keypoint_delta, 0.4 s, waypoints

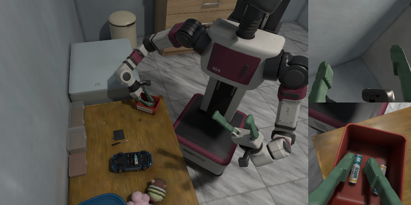R -4 879 746, 61 78 -14, -34 10 -93, 19. L 243 496 364, -65 -73 20, 52 -62 -59, 100. Camera 909, 2 76 65, 100 -3 0

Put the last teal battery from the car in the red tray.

R500438490497502490492502492
